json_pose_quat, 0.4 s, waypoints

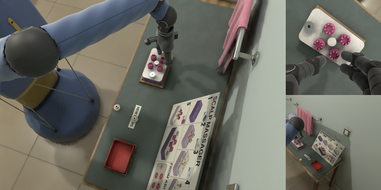R 694 296 115, 0 0 -100, -66 75 0, 30, tips 0 -27 177, 15 25 178, -15 25 178. Camera 942 -239 1114, -23 30 -93, 87 48 -5
{"arm": {"position": [0.694, 0.296, 0.115], "rotation": [0.001, -0.352, 0.936, -0.002], "gripper": 0.030, "thumb": [0.000, -0.027, 0.177], "index": [0.015, 0.025, 0.178], "middle": [-0.015, 0.025, 0.178]}}

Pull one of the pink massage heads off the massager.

{"arm": {"position": [0.691, 0.295, 0.083], "rotation": [0.001, -0.349, 0.937, -0.001]}}
